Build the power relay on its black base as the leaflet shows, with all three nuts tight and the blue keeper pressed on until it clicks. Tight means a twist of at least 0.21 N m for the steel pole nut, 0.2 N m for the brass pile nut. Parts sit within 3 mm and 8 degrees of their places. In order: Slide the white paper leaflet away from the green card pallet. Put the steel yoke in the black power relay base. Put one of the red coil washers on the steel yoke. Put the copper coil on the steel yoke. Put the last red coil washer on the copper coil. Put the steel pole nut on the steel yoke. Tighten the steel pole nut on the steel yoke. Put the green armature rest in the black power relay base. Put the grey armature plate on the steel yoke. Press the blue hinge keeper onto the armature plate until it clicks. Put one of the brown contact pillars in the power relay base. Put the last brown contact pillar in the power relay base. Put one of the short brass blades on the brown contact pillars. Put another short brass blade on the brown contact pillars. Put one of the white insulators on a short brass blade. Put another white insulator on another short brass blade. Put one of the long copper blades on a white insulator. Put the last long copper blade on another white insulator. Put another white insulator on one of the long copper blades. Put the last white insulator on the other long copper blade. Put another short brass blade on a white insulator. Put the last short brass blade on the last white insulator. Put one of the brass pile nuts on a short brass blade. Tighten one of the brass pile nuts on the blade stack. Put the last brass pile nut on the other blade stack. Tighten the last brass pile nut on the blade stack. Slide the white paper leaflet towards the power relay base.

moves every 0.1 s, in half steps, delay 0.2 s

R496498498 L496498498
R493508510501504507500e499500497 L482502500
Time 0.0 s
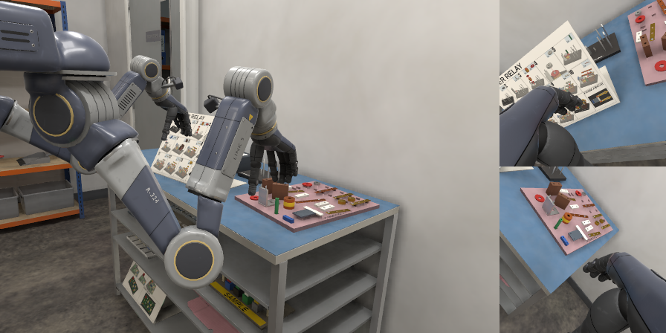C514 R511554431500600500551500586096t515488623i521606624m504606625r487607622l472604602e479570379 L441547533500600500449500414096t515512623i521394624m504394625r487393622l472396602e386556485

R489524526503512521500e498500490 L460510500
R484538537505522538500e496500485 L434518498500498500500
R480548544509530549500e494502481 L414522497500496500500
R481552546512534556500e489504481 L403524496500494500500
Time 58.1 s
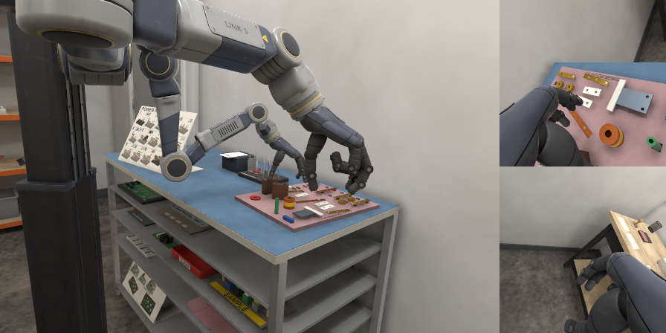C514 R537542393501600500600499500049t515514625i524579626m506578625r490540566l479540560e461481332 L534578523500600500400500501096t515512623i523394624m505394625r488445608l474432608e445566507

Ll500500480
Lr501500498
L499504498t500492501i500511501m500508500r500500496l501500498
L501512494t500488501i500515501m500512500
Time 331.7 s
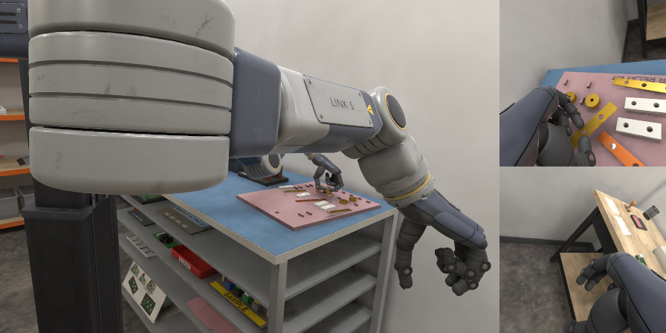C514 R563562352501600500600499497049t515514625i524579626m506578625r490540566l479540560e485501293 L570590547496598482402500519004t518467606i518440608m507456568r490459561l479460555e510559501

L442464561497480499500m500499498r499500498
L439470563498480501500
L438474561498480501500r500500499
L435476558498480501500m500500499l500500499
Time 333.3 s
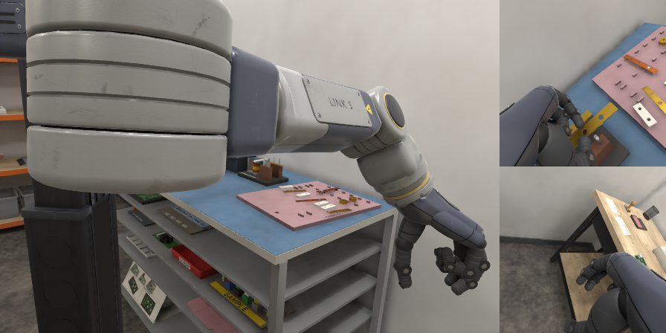C514 R563562353501600500600499497049t515514625i524579626m506578625r490540566l479540560e485501293 L518573600508597477407499464004t518467606i518440608m507455565r490458558l478459552e488542532

hold
hold
hold
L496498498
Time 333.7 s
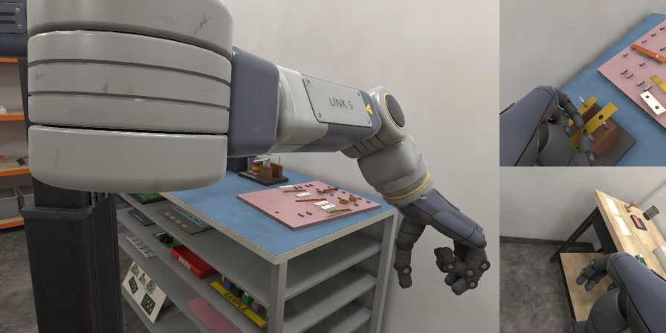C514 R563562353501600499600499497049t515514625i524579626m506578625r490540566l479540560e485501293 L517576601507597478407499463004t518467606i518440608m507455565r490458558l478459552e487542532

hold
hold
L499500498506494501500
L502502499511490502500
L503504498514490503500
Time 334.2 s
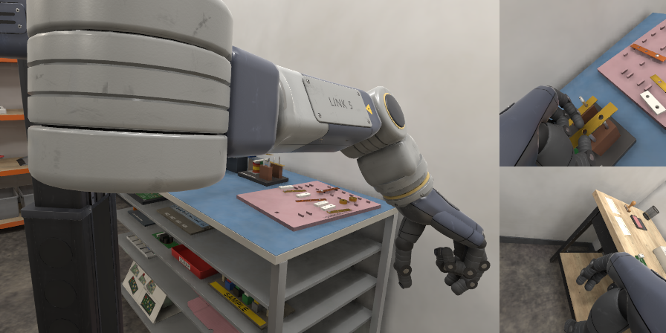C514 R563562353501600499600499497049t515514625i524579626m506578625r490540566l479540560e485501293 L517576601507598479408499462004t518467606i518440608m507455565r490458558l478459552e488544531

L502504496512490504500
L499504496507494503500
L498504497
hold
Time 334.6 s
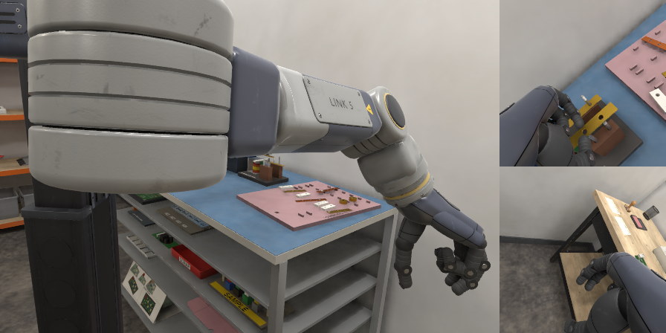C514 R563562353501600499600499497049t515514625i524579626m506578625r490540566l479540560e485501293 L518578601506599488410500455004t518467606i518440608m507455565r490458558l478459552e490549526

hold
hold
L497498499
L498500501499500503500
L498502504
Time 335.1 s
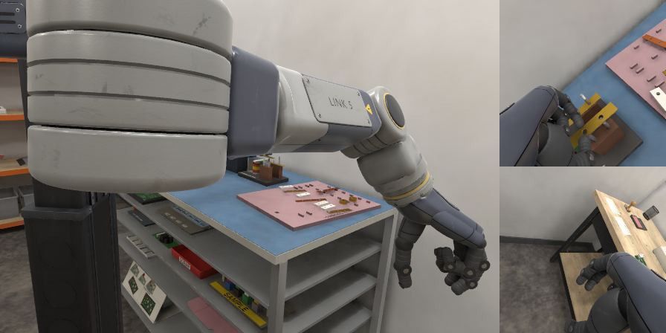C514 R563562353501600499600499497049t515514625i524579626m506578625r490540566l479540560e485501293 L518578601506599488410500456004t518467606i518440608m507455565r490458558l478459552e490550526

L497502502498502501500
L497502499
L499502498500500500500
L500502500
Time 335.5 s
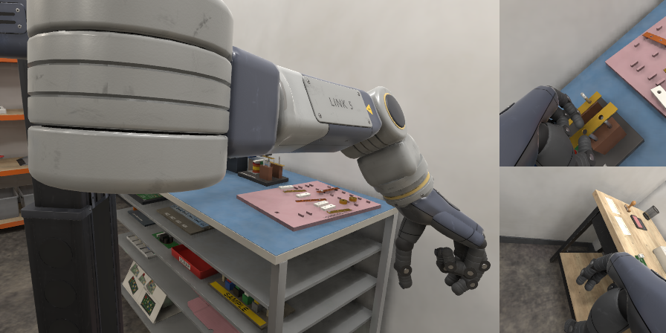C514 R563562353501600499600499497049t515514625i524579626m506578625r490540566l479540560e485501293 L517579602505599487410498456004t518467606i518440608m507455565r490458558l478459552e490549527

L497500499
L494498499
hold
L495500496
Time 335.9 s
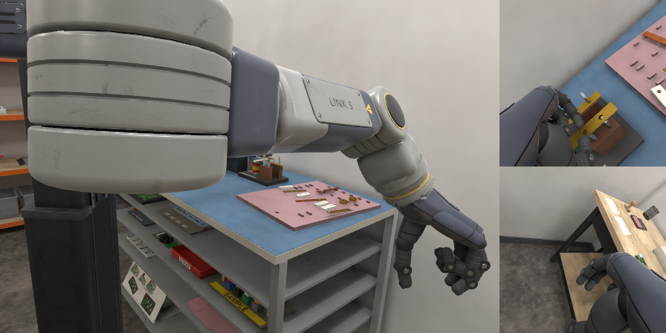C514 R563562353501600500600499497049t515514625i524579626m506578625r490540566l479540560e485501293 L517580602505599487410498456004t518467606i518440608m507455565r490458558l478459552e490549527

L498500497
L501500497
hold
L499500498
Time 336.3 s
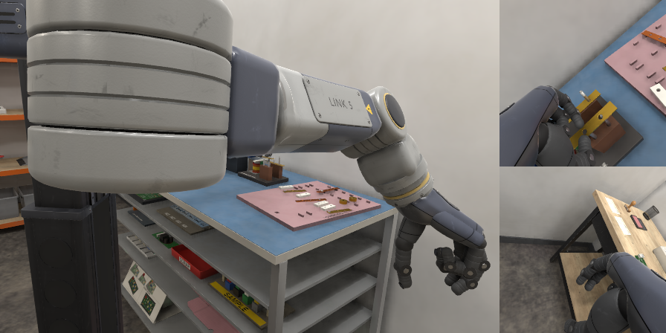C514 R563562353501600499600499497049t515514625i524579626m506578625r490540566l479540560e485501293 L517580602505599487410498456004t518467606i518441608m507455565r490458558l478459552e490549527

L497502499
L497504499
L498504501
hold
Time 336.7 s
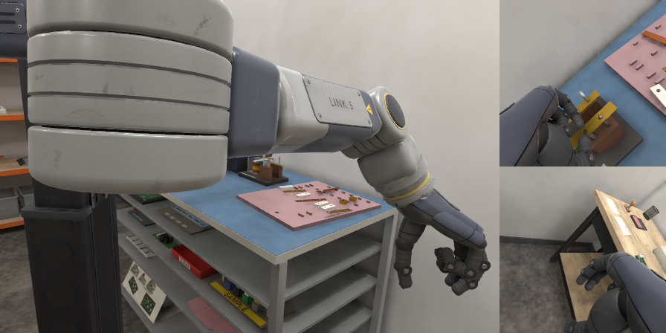C514 R563562353501600500600499497049t515514625i524579626m506578625r490540566l479540560e485501293 L517581602505599487410498456004t518467606i518441608m507455565r490458558l478459552e490549527

Lm500500499r500499499
L498500497
L495500496
hold
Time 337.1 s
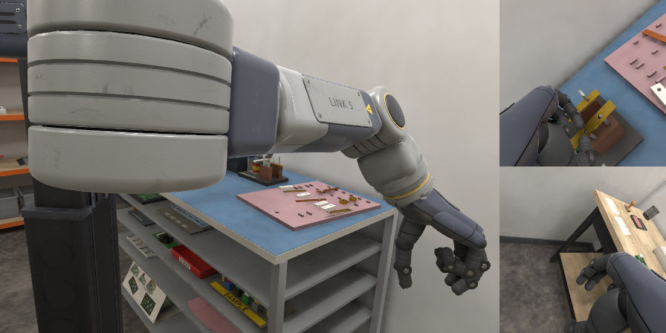C514 R563562353501600499600499497049t515514625i524579626m506578625r490540566l479540560e485501293 L517581602505599487410498456004t518467606i518441608m507455565r490458558l478459552e489549527

L497500499t499497499r499500499l500499499
Lt499498499m500500499
L497504499
L497508499l501500500
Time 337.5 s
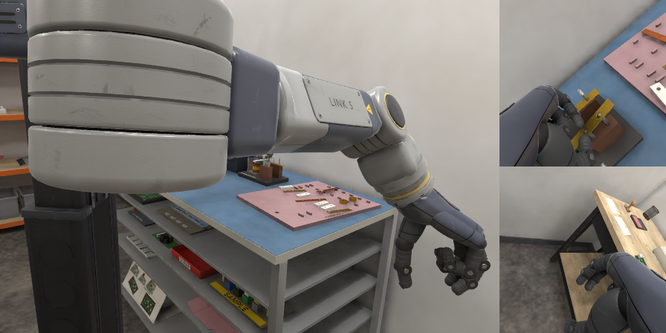C514 R563562353501600499600499497049t515514625i524579626m506578625r490540566l479540560e485501293 L517582602505599487410498456004t518467606i518440608m507455564r490458557l478459552e489550527

L499508498
L497510499t499497499i501505498
L497510499t499496498i501505497
L497498499t499495498i501506497r500499499
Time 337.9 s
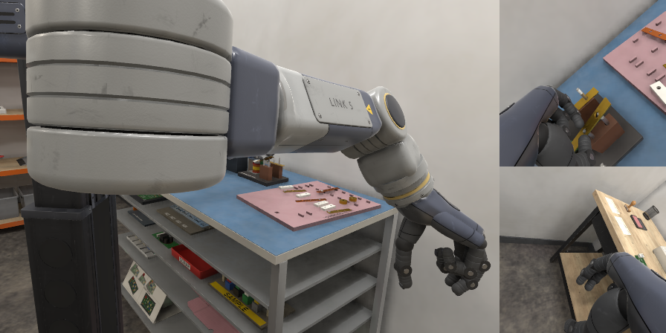C514 R563562352501600500600499497049t515514625i524579626m506578625r490540566l479540560e485501293 L517583602505599487410499456004t518467606i518441607m507455563r489458557l478458552e489550526

Li501507497l500500499
hold
Lt500494498i502508497
hold
